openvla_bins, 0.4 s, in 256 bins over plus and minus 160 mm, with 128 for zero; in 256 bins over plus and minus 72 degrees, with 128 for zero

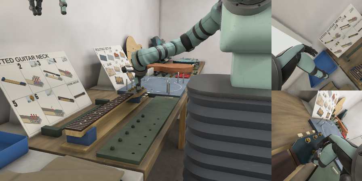R 10 5 1155, 0 97 23, 0 -23 97, 3, tips 12 28 91, 16 50 93, 6 38 53. L -225 -210 601, 0 97 24, 94 8 -32, 70, tips 12 2 105, 18 -80 105, 3 -81 105. Base. Camera 329, 0 -97 -24

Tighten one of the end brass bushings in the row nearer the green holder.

129 128 128 129 136 129 0 127 128 128 128 127 127 128 128 128 127 129 127 128 128 128 221 128 128 128 128 128 128 128 128 128 128 128 128
